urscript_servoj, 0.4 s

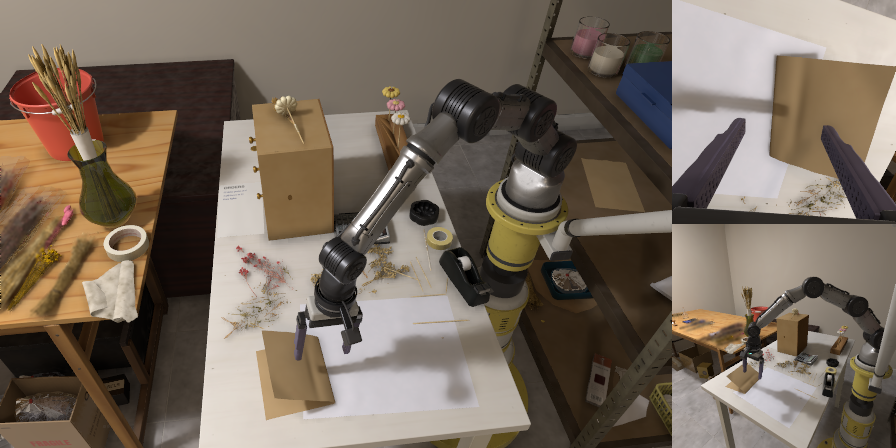R joints -32 43 16 73 -6 41 119, 488 291 70, 15 2 -99, 98 13 15, 80. Camera 522 812 896, -8 -71 -70, -99 11 0
servoj([-0.5644, 0.7514, 0.2731, 1.2668, -0.0969, 0.7178, 2.0700])
rq_move(0)

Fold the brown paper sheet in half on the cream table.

servoj([-0.5459, 0.8247, 0.2037, 1.1600, -0.0061, 0.9525, 1.9247])
